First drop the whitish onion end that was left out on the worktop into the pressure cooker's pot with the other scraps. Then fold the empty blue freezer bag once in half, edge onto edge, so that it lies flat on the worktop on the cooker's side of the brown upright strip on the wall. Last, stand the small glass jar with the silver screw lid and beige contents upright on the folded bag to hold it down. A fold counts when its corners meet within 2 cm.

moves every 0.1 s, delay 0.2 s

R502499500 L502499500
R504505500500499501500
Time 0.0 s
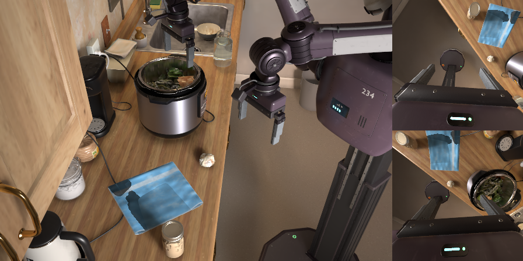C543 R485681526500600500440500580110e555614556 L538682444500600500440500580110e625608435

R507514499499497501500e502503510
R510524499498495501500e503507518
R512533499497494502500e499515527
R514540499497493502500
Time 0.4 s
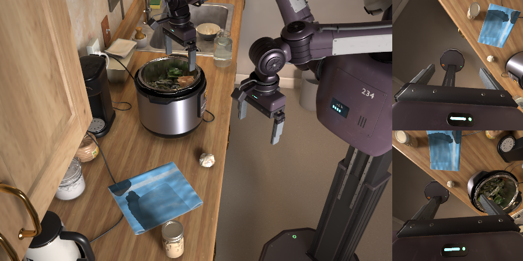C543 R487687526499600499437500577110e557616561 L538682444500600500440500580110e625608435

R515544499497492503500
R516545498497491503500
R517545497496491503500 L502500499
R517545497496491502500
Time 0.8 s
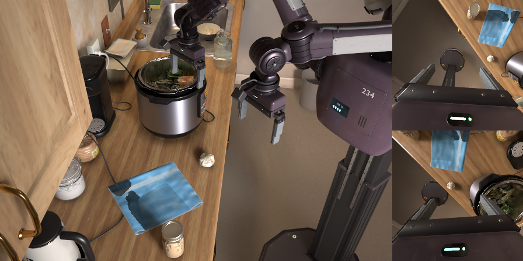C543 R492707526496600494428501569110e556627575 L538682444500600500440500580110e625608435

R517545497497491502500e497522516
R516545498497491503500e498519513
R516545498497491503500e497519512
R516545498497491503500e496517509
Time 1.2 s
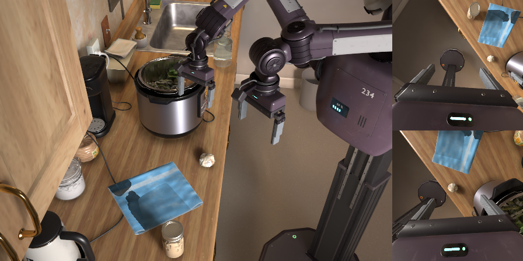C543 R499727524494599488419502558110e555637584 L538682444500600500440500580110e625608435

R516545499497492503500e496514506
R516544498496492503500
R517545498496491502500
R516542498497492502500
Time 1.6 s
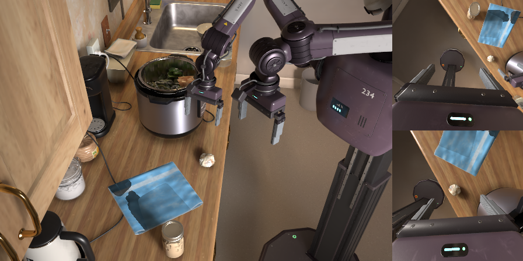C543 R505748524492598482412501547110e554644587 L538682444500600500440500580110e625608435

R514537499498493502500
R511528499498494502500
R508520500498496502500
R505511500
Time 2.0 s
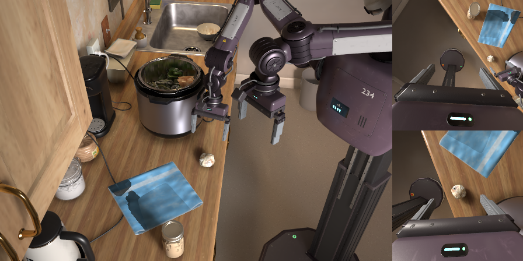C543 R511765523492597477407501536110e550650588 L538682444500600500440500580110e625608435

hold
hold
R502499500
hold
hold
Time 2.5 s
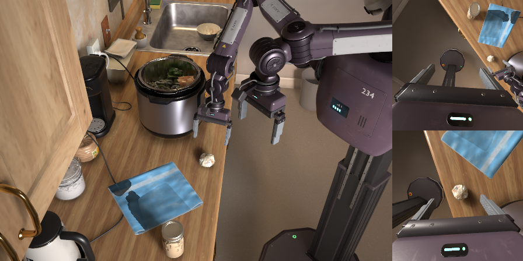C543 R512768523491597476406500535110e549651588 L538682444500600500440500580110e625608435

R503498499
hold
hold
R501501501500499500497
R501508502
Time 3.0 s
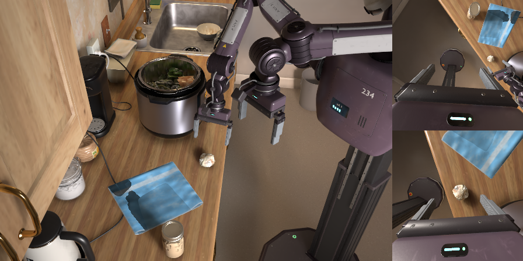C543 R512768523491597476406500535110e549651588 L538682444500600500440500580110e625608435

R501516503
R501524505500500500497
R500530507
R501530505500500501497
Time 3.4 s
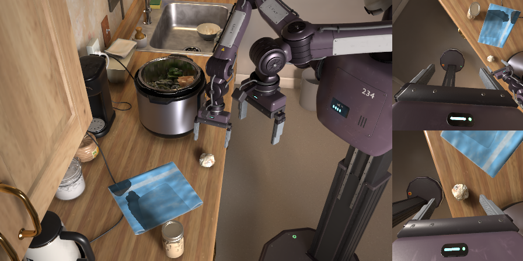C543 R512775524491597476406500534104e547656588 L538682444500600500440500580110e625608435

R501527502
R501523499500500500497
R499520496
R499517495500500500497
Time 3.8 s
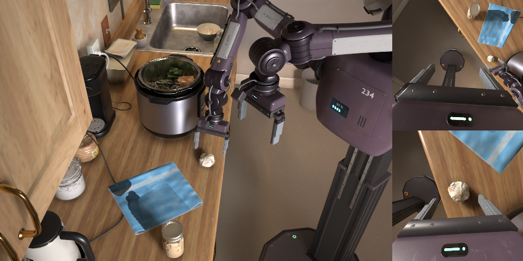C543 R511787525491597476406500534098e543666588 L538682444500600500440500580110e625608435

R500513496
R501507498500501501497
hold
R502499500500500500496
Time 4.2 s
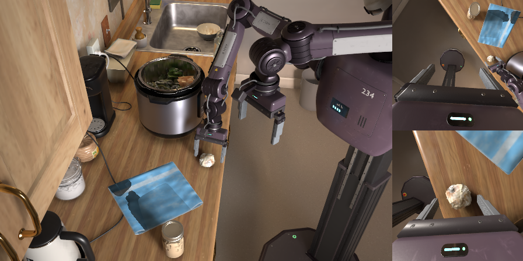C543 R511794524491597476406500535092e542672588 L538682444500600500440500580110e625608435

hold
R501498499500500500497
hold
R501499500500500500497
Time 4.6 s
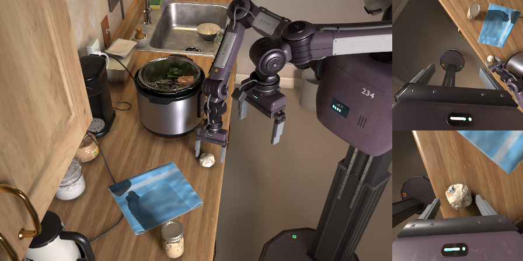C543 R511793524491597476406500535085e542673588 L538682444500600500440500580110e625608435

hold
R502499500500500500497
hold
R501499500500500501497
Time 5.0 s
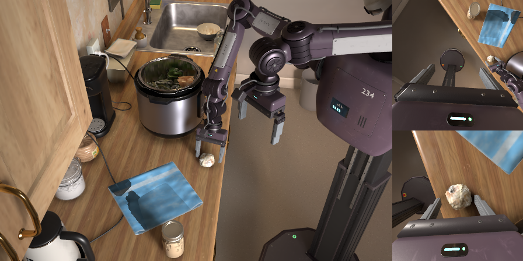C543 R511793524491597475406500535079e542673588 L538682444500600500440500580110e625608435

hold
R502499500500500500497
hold
R501499500500500500497
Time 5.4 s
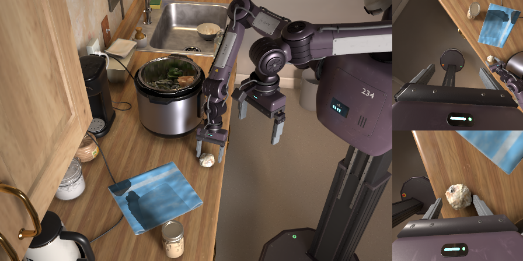C543 R511793524491597475406500535073e542672588 L538682444500600500440500580110e625608435

hold
R501499500500500500497
hold
R502499499500500500497
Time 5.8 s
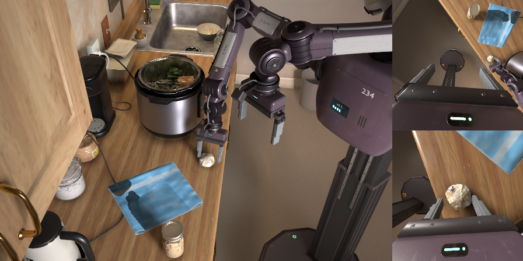C543 R511793524491597476406500535067e542672588 L538682444500600500440500580110e625608435

hold
R501499500500500501497
hold
R502499500500500500497
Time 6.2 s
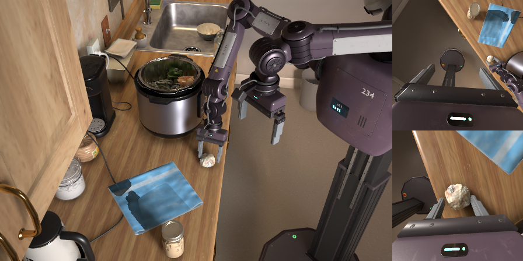C543 R511793524491597475406500535061e542672588 L538682444500600500440500580110e625608435

hold
R501499500500500500497
hold
R501499500500500500497
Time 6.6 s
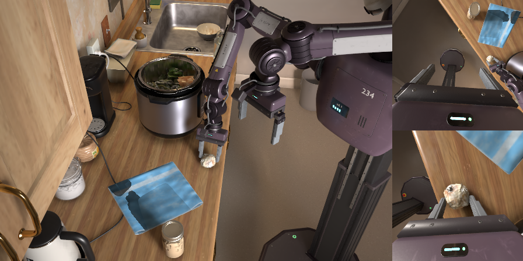C543 R511793524491597475406500535055e542672588 L538682444500600500440500580110e625608435

hold
R502499500500500500497
hold
R502499500500500500497
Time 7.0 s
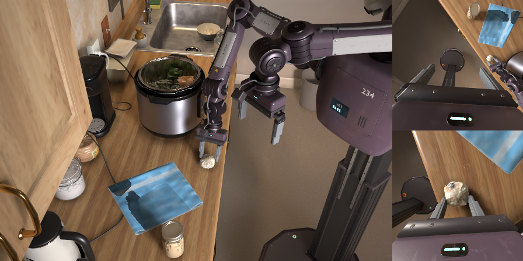C543 R511793524491597475406500535051e542672588 L538682444500600500440500580110e625608435

hold
R501500500500500500497
hold
hold
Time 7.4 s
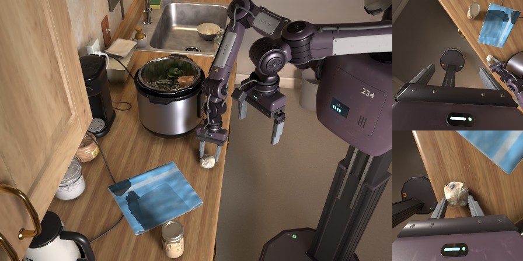C543 R511793524491597475406500535050e542672588 L538682444500600500440500580110e625608435

R501489500
R501476500
R501463499501500501497
R501454500
R500453500500500500497
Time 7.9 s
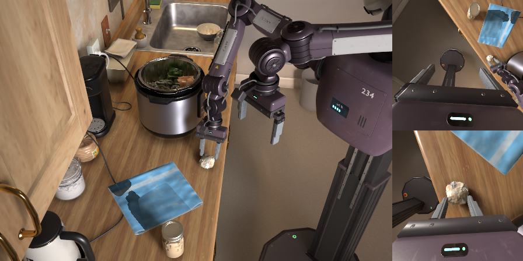C543 R510786524491597476406500535045e544664588 L537682444500600500440500580110e625608435

R500472501
R501492500500499499497
hold
R500500500500500500497
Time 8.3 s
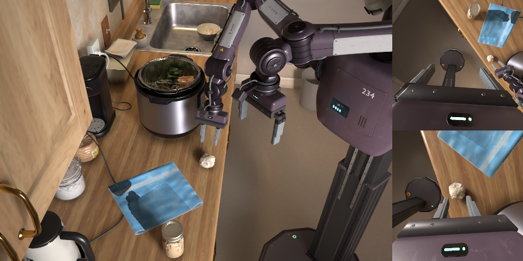C543 R510771524491597476406500535039e547654588 L538682444500600500440500580110e625608435

hold
R502499500500500501497
hold
hold
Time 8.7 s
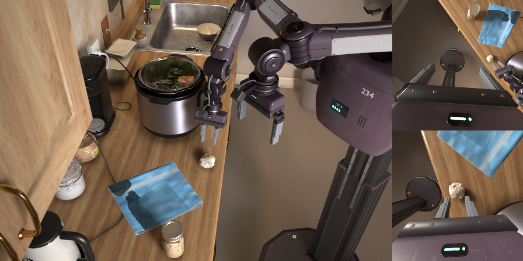C543 R510772524491597476406500535033e547654588 L537683444500600500440500580110e625608435

hold
hold
R501499500500500500540
R502499500500500500540
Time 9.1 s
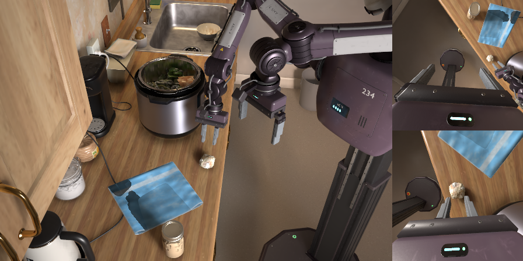C543 R510772524491597476406499535033e547654588 L538682444500600500440500580110e625608435

R502499500500500500540
R502499500500500500540
R502499500500500500540
R501499500500500500537
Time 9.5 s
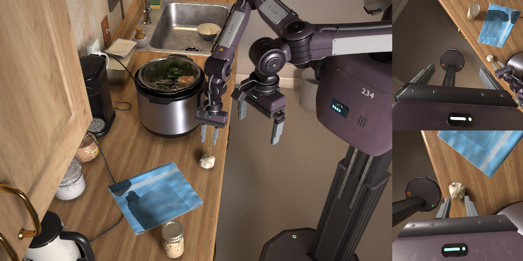C543 R510772524491597476406500535048e547654588 L538682444500600500440500580110e625608435

hold
hold
R502499499
hold
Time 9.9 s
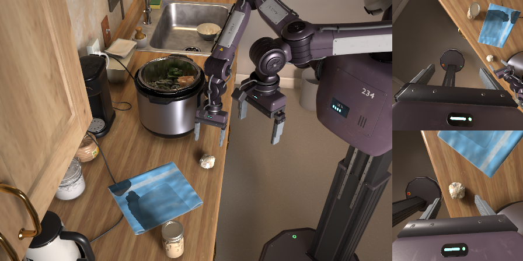C543 R510772524491597476406500535092e547654588 L538682444500600500440500580110e625608435

R502504499
R502514499
R503523498
R503529497
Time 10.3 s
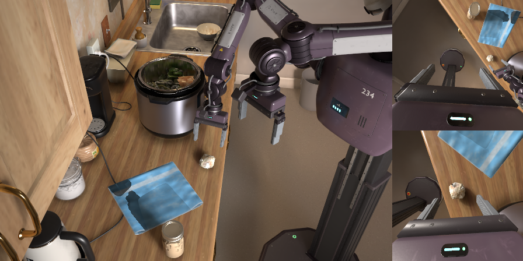C543 R510773524491597476406500535092e546657588 L538682444500600500440500580110e625608435

R501531497500500500497
R501528496
R501523495
R500519495500500501496
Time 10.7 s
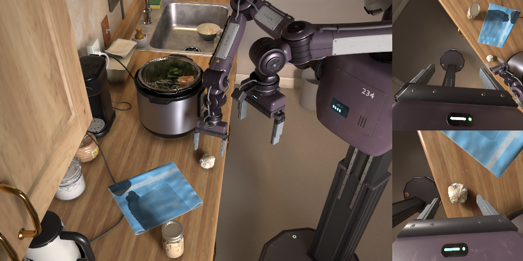C543 R510786522492597476406500534092e542669588 L538682444500600500440500580110e625608435

R500513496
R501505498
hold
hold
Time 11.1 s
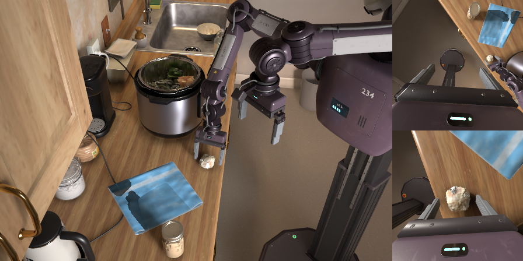C543 R510794520491597476406500534088e541676587 L538682444500600500440500580110e625608435

R501499500500501500496
hold
R501499500500500500496
hold
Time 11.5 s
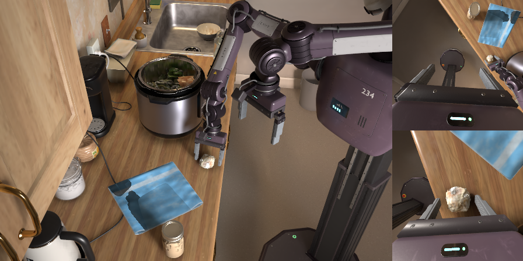C543 R510794520491597476406500535084e541676587 L538682444500600500440500580110e625608435

R502499500500500500496
hold
R502499500500500500496
hold
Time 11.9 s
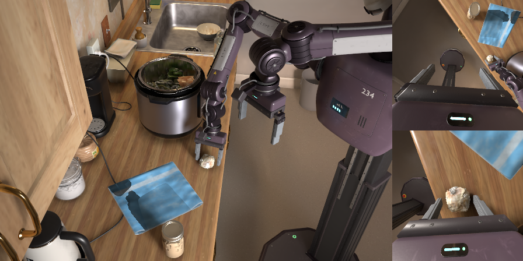C543 R510794520491597476406500535076e541676587 L538682444500600500440500580110e625608435

R501499500500500500496
hold
R501499500500500501496
hold
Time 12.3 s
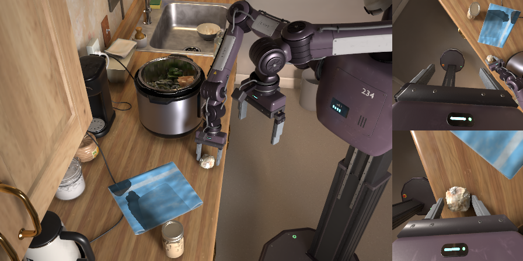C543 R510794521491597476406500535068e541676587 L538682444500600500440500580110e625608435

R502499500500500500496
hold
R501499499500500500496
hold
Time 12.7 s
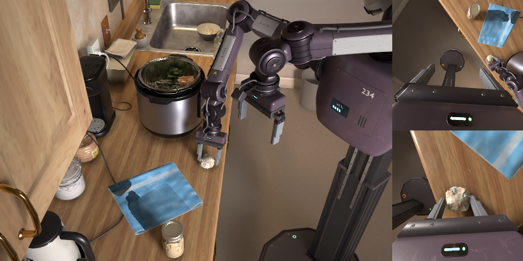C543 R510794521491597476406500535060e541676587 L538682444500600500440500580110e625608435

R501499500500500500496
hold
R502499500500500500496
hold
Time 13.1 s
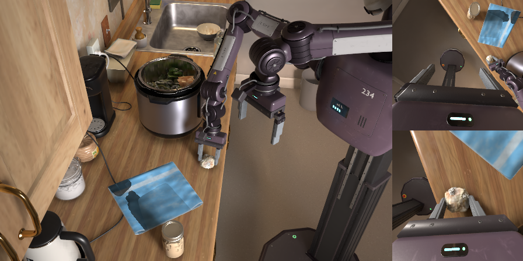C543 R509794520491597476406500535054e541676587 L538682444500600500440500580110e625608435

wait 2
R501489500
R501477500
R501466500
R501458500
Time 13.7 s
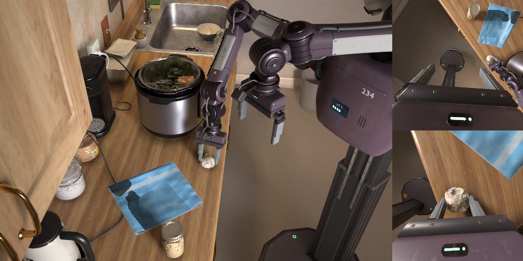C543 R509791520491597476406500535054e542672588 L538682444500600500440500580110e625608435

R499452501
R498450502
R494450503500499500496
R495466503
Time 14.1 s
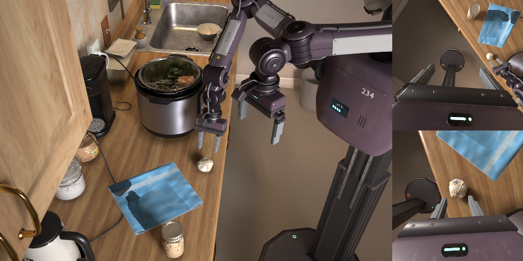C543 R509772521491597476406500535050e547656588 L538682444500600500440500580110e625608435

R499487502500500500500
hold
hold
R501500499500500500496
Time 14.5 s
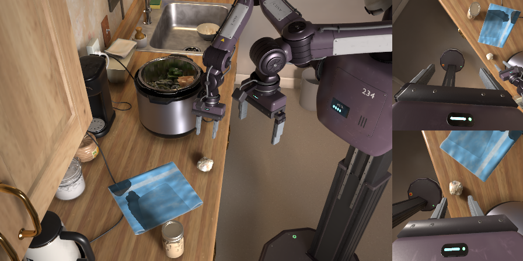C543 R507761522491597476406500535046e550650588 L538682444500600500440500580110e625608435

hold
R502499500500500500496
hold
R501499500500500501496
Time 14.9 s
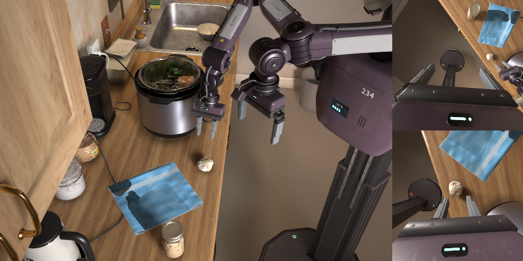C543 R507761522491597476406500535038e550651588 L538682444500600500440500580110e625608435

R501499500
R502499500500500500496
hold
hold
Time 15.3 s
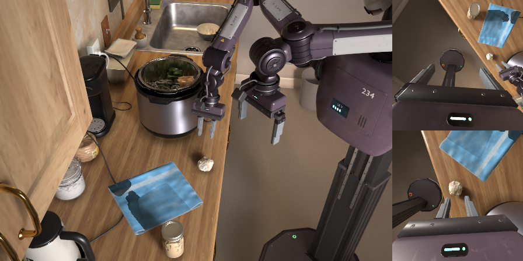C543 R507761522491597476406500535030e550650588 L538682444500600500440500580110e625608435

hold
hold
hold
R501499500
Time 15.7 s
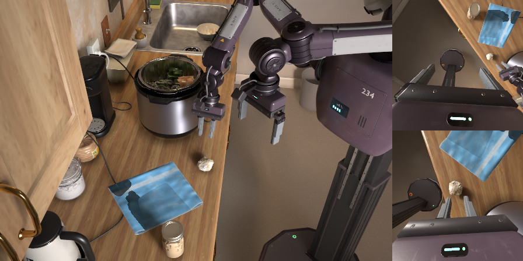C543 R507761522491597476406500535030e550650588 L538682444500600500440500580110e625608435

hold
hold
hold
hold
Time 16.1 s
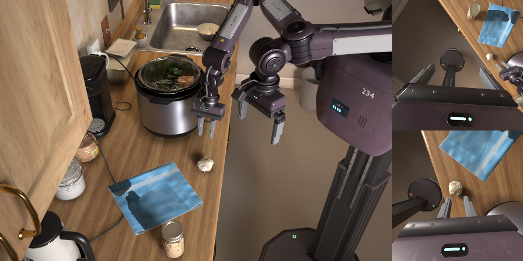C543 R507761522491597476406500535030e550651588 L538682444500600500440500580110e625608435

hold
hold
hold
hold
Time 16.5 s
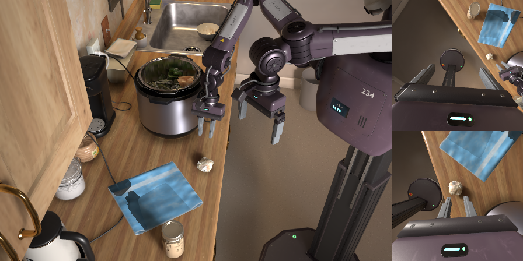C543 R507761522491597476406500535030e550651588 L538682444500600500440500580110e625608435

R502500500500499501540
R502503498501496501540
R503507496502493500540
R504511494504489500540
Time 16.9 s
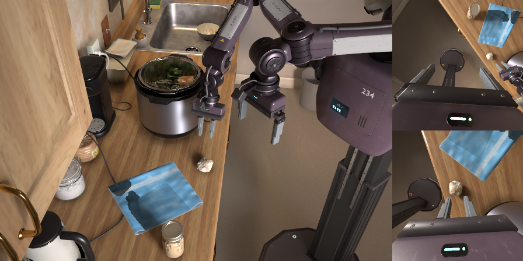C543 R507761522491597476406499533030e550651588 L538682444500600500440500580110e625608435

R504514493505486500540
R504516492505484500540
R505517491505483500527
R504517491506483500500
